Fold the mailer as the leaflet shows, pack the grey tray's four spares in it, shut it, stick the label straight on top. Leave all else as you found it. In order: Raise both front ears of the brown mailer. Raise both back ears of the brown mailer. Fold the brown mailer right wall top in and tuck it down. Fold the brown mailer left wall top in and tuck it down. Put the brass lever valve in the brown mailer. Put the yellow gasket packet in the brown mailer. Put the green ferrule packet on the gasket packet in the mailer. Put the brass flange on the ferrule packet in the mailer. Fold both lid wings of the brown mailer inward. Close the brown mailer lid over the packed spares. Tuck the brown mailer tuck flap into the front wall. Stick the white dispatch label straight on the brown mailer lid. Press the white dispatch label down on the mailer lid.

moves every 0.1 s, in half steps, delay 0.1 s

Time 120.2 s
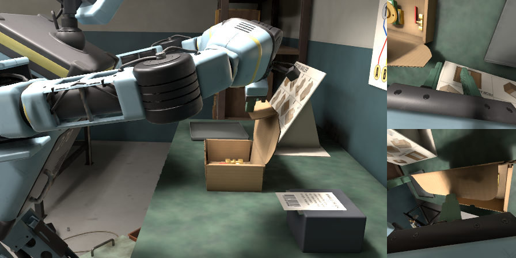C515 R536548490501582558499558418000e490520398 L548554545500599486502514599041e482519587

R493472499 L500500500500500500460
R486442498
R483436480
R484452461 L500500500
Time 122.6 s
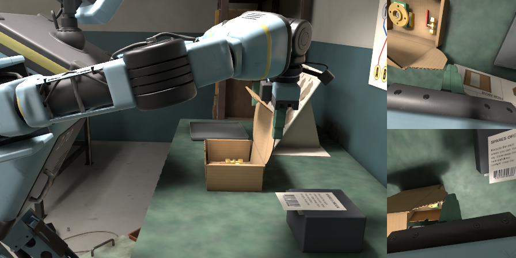C515 R546555450500599514499514401000e487515394 L547554534500599486501514599000e484519582

R494500516 L492498482
R484500515 L482498484
R478498515 L477496484
R474498517 L475496483
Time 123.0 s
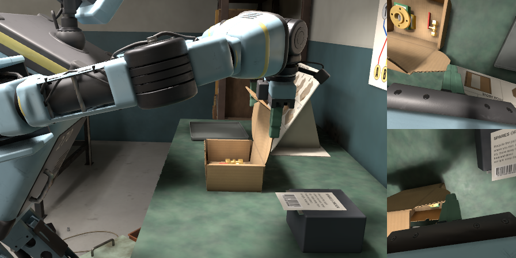C515 R544555452500599513499513401000e487514395 L545554532500599488501512599000e484519582

R471498517 L474496484
R470498519 L471496482
R470498521 L471498479
R471500523504500498500 L472500477494500500500e491494513
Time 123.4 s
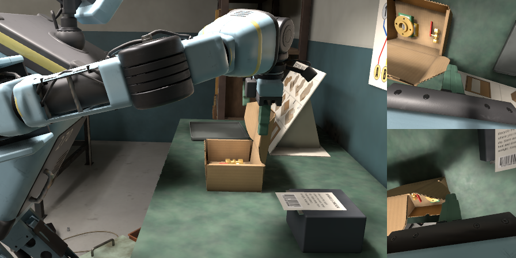C515 R538554454501599513499513401000e486514392 L539553530500599487501513599000e483519585

R472500531511500499500e493500483 L472500472486500501500e489502515
R475502537523500502500 L473500465477500501500
R482502543530500500500 L481500459470500500500
R488504546533500500500 L488504454469502502500
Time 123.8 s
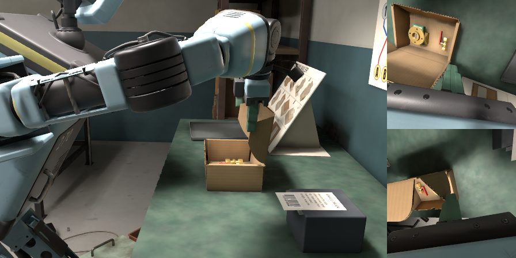C515 R532554461501597524499524403000e485514389 L533553523500597476501524597000e481520589

R498502550533500500500 L497504449466502502500
R510502552533500500500 L507504447467500500500
R521504554524500500500 L519504449476500500500
R525506550516500501500 L523504453484500499500
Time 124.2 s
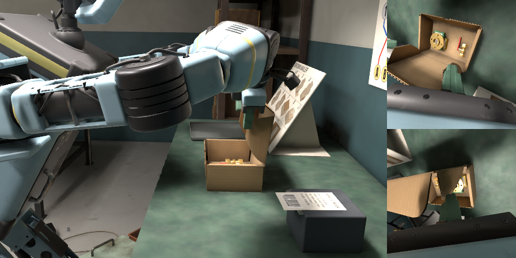C515 R533555471501589546499546411000e485520386 L533554513500589454501546589000e481527591

R517504532508498500500 L518502471492500500500
R506502511
hold
hold
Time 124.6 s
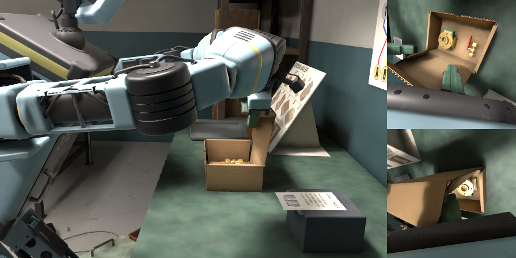C515 R536556477501586550500550414000e487523391 L536554508499586450501550586000e483529587

L500500500
hold
R497500492497500500500 L496500507503500500500
R482496460486502501500 L482498538514500499500e486482522
R473494425473502500500 L473498572527500500500e478468534
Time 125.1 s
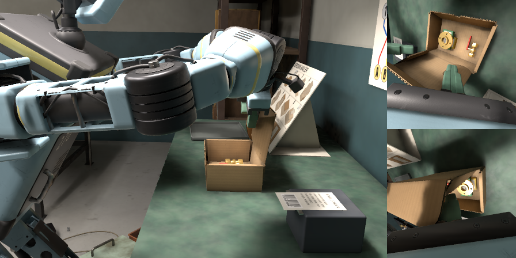C515 R535555476501587550500550413000e487523390 L536554509499587450501550587000e483528587

R485492397457500499500e479456476 L488496597541500499500
R506496392449508503500e487448499 L512498603550490502500
R531502420457546512500 L537504579544454510500
R546514449467586516500 L548514551535416515500
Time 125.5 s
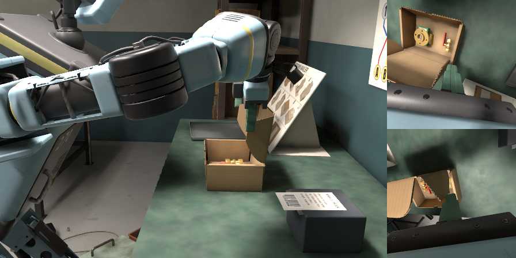C515 R533554457502597524497524403000e483515386 L534553527500597475499525597000e479520591

R551514465472604513500 L553514534527396511500
R545512468475596507500 L545510527524404506500
R525506482485556502500 L525506517514442502500
R508502494494520500500 L507502504506480500500
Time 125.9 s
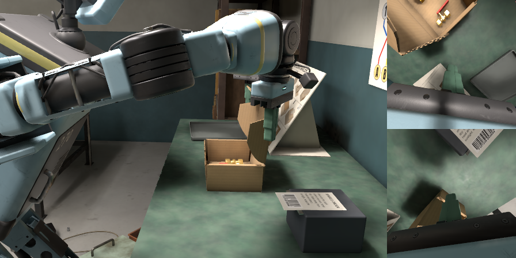C515 R543557448501600502435502424000e486511395 L544556536500600497437502577000e483517583

L500500500
hold
R503500503500498500540 L503500497500500500540
R515502513500498500540 L514502488500500500540
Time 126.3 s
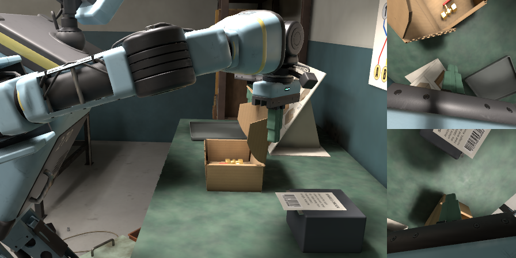C515 R544557447500600499428500430000e486510397 L545556536500600500430500572000e484517581

R521502527500500500540 L521504473500500500540
R515502546500500500539 L516504455500500500540
R504500558 L504502442500500500527e515494457
R490498561 L490498440e508490467
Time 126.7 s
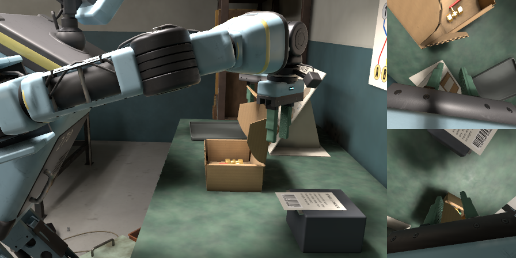C515 R547557453500600500429500430045e489511404 L548557531500600500430500571042e487517575

R483496558 L480496444
R484496550 L481498453
R488498540 L487500461
R493500534 L491498465
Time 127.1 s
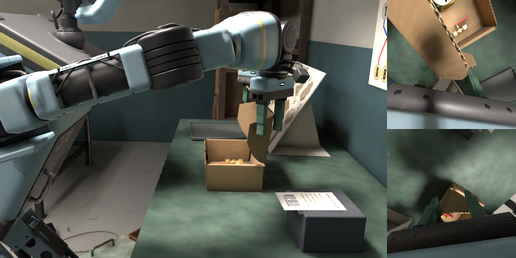C515 R544557465500600499429500430055e490510412 L545556519500600500430500571054e488515569

R489500530 L486498468
R471502520 L471502482
R456506507 L456506492
R450510498 L449510500
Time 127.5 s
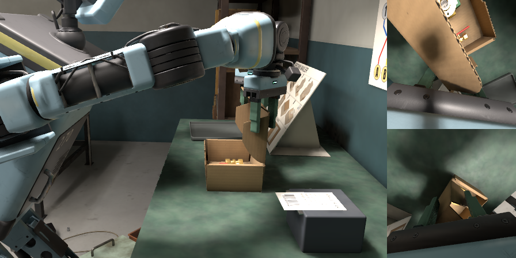C515 R541557471500600499429500430055e490510414 L542556513500600500430500571055e489515568

R450516498 L450518501e489504536
R457524497 L455524505e489502533
R461530492500500500497e494498471 L459528509
R467532483499500501503e493502466 L466532520
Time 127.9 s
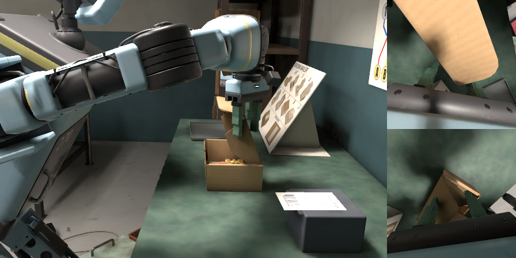C515 R530561471501600500429501430055e488509405 L531560513501600499430501571055e486516577

R473528479 L473528524
R485518484 L484518518
R495504493501500501496
L499502501
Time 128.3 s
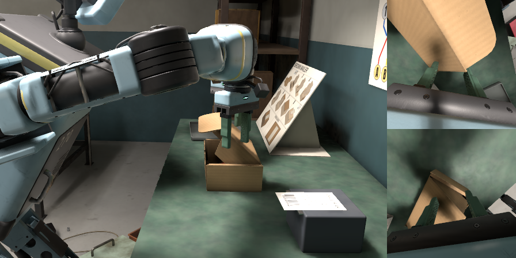C515 R525566467501600499429500430058e487510400 L526564517501600499430501571055e484518582

hold
hold
hold
L498494544
L493482583500506500500
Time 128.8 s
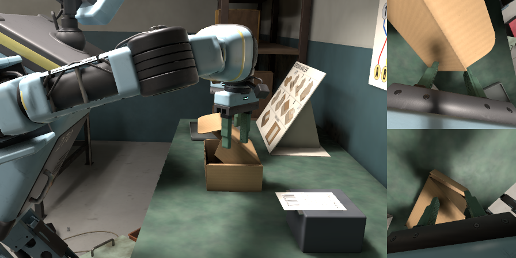C515 R525566467500600500429500430055e487511400 L526565517500600499430501571055e484518582

L472464569500524500500
L449448530500546500500
L438438509500558500500
R499502499 L434440502500558500500e477470520
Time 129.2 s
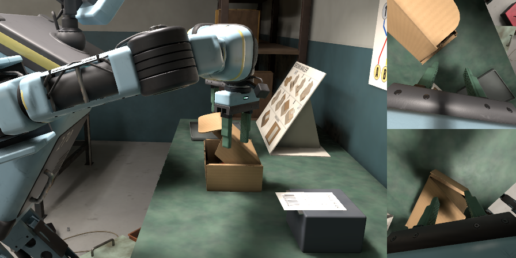C515 R525565468501600500429500430055e487511400 L520558529500600499443501582054e478517593

L429464471501554501500
L424488435501550501500
L426500417501546501500
L431500424500544500500
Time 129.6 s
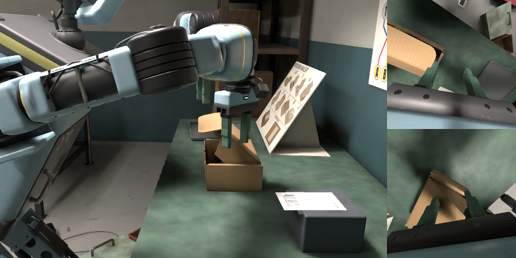C515 R525566468501600500429500430055e487511400 L505550523500600500481500598054e476513593

L457498456499528501500
L485500484
L499500499
hold
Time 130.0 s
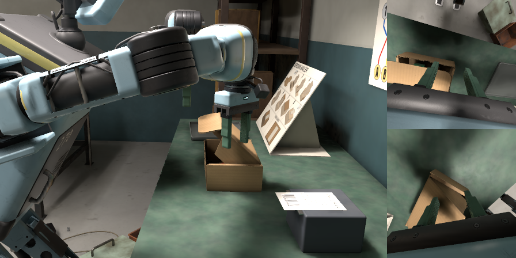C515 R525566467501600500429501430055e487511400 L495549513500600500502500600054e480512587

L503500494499500499460
L516504461488500495460
L530508425478500494460
L536512406473500492462e524514462
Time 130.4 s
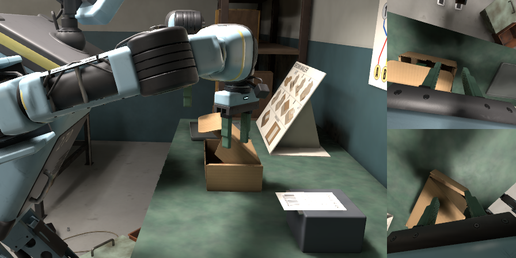C515 R525566467501600500429500430055e487511400 L496550510502600496502504600038e480512586

L536510412473498492500e519510464
L524506444481498494500e513510477
hold
hold
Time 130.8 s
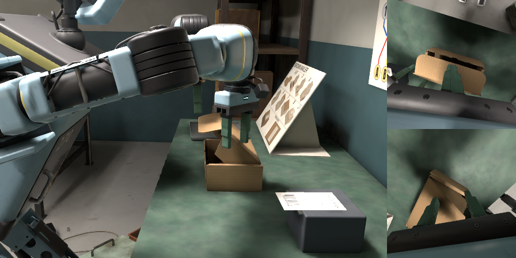C515 R525566467500600500429501430055e487511400 L503552493506598480501520598000e485515578

hold
L506524500
L511548499
R496500502 L516558501
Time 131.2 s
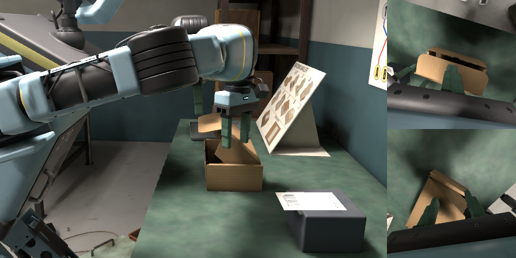C515 R525566467501600500429501430055e487510400 L504553493507597479501521598000e485516579

R492500503 L520552502
R490502502500498500500 L521542500
R490504502 L520534502
R490506502 L516528501
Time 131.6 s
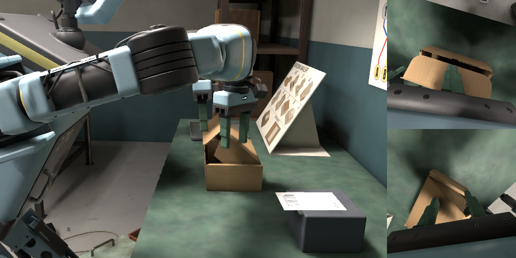C515 R524566468501600500429501430055e487510399 L508565493507597479501521598000e486524579

R492510500 L514528499
R492512500 L506528500
R492514500 L499526501e499504504
R493516502 L494526500
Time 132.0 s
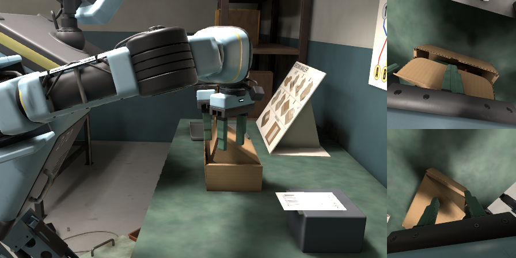C515 R523568468501600500429501430055e487511399 L509571493506597479502521598000e487526579

R493516502 L492520500500500500500
R494514500 L488500508500500503500
R496512502 L488478513499502507500
R497512500 L487466518500502508500
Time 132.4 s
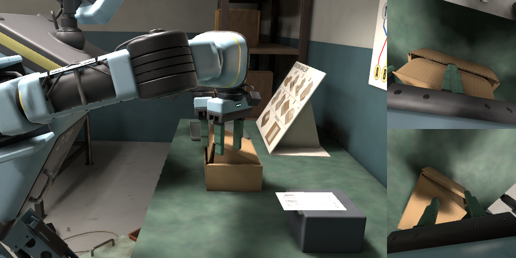C515 R521570468501600500429501429054e487512398 L508574493506598479501521598000e486527580

R497514500 L488468519500500508500
R496518502 L502474510500500506500
R496520502 L519484503
R497520500 L537506498
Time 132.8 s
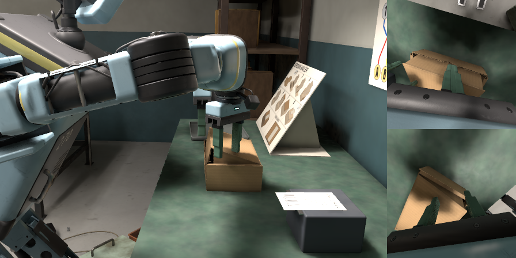C515 R520572468501600500429501429054e488513398 L506568497500598479501521598000e485525582

R499516501 L545528498
R500510500 L531542498
R501504499 L513540498
R505496491499496499500 L503526497
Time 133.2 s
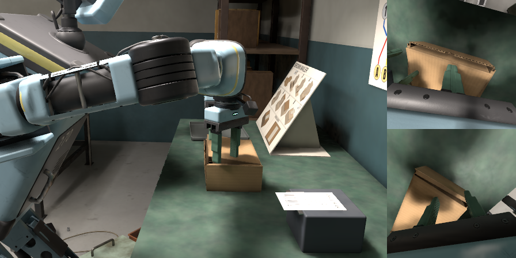C515 R520575468500600500429501429054e488514398 L513572496500598479501521598000e487528580

R509486484498490496500 L501516499501500499500
R512482481500488494500 L501510499503500500500
R512484481500488494500 L501508499503500500500
R512484481500488494500 L501508499
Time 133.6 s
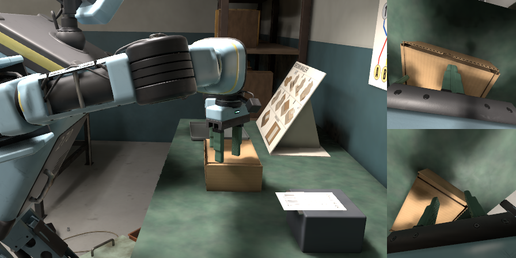C515 R521573465503600500433502425054e487513395 L514576496500598480501520598000e487530579

R510482480500490494500 L500508497503500500500
R510482480498490496500 L500510497
R509484481500488497500 L500508497
R505490488 L500506500500500500500
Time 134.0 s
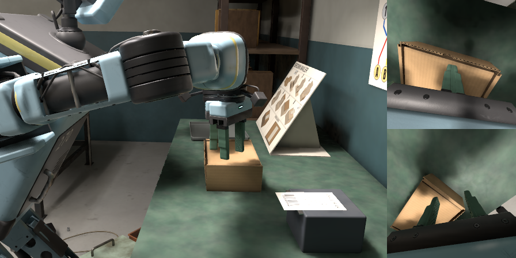C515 R523569461507600499440504420054e485512392 L514577496500598482501518598000e488530578

hold
hold
R503472500499500499481 L500476500e499478499
R504448496498494496500 L500452503501506499500
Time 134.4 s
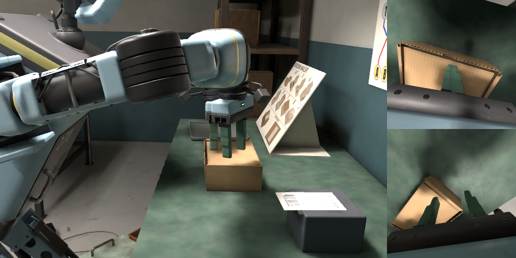C515 R524568459507600500443504418054e485512391 L514578496500598482501518598000e488530578

R505460467496462483500 L501454520501538490500
R509490436491428471500 L502476540502572483500
R513506420485412465500e454510413 L504488549505588480500
R513510420478410464500e447512412 L505490551506592478500
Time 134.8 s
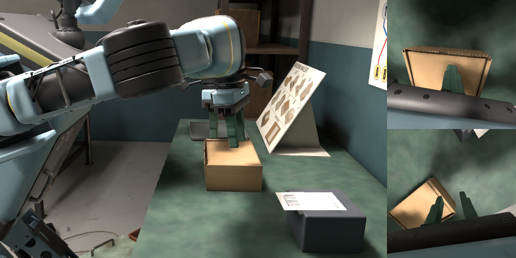C515 R525561453519598500468507406035e480510383 L514570500502598483529516594000e486526581

R510510420473412462500e443518417 L504490549507592480500
R510508420467416462500 L502490548509590478500
R511510419460418461500 L504492547510592480500
R512510424454420461500 L505492548512592481500e480498531
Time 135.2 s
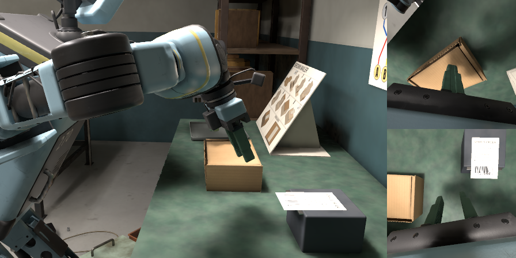C515 R528563435545589503532487406035e468513365 L514568511507599485583503555000e482527589

R511506434443418462500 L505490548512592481500e476496535
R509502446432418465500 L505488548512590481500e476496532
R507500453423422466500 L505488548513590482500e475498534
R510504456423430469500 L505490551516592482500
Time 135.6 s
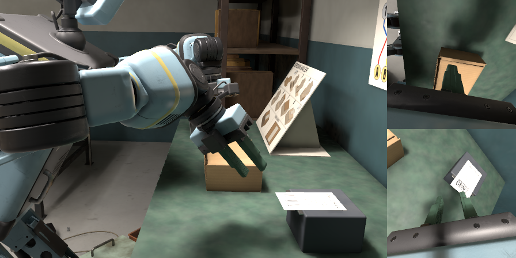C515 R530564421566575503567442453035e455519353 L515565521512598487599487490000e477527597

R528530472451456480500e488516492 L503492551518592484500
R545550492483484492500 L504490547516584485500
R535542500 L504494528511554491500
L502498510504520496500
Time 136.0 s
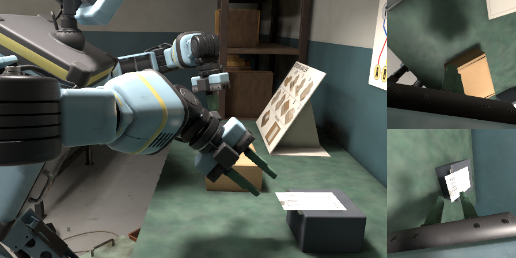C515 R536570415577564502564423502035e452522350 L516563532516598489569481431000e471527603

hold
hold
hold
R501500501
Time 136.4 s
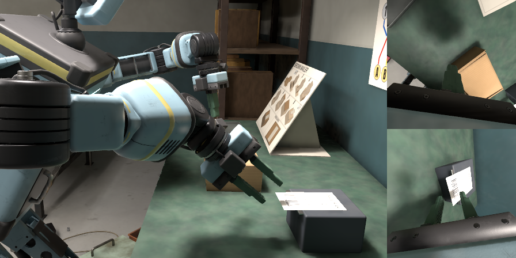C515 R537572415577564502564423502035e453523350 L516563533517598490563481424000e471527604

R501500501
R501500501
hold
hold
R515510498
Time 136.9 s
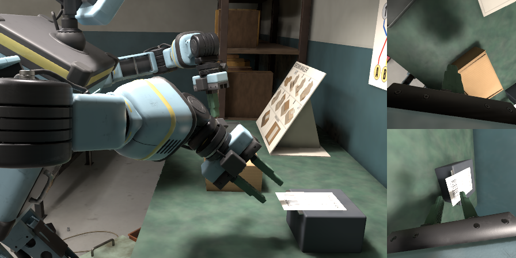C515 R538572415577564502564423502035e454523351 L516563533517598490563481424000e471527604

R531520496499502501500
R537518498
R534508501
R520502499
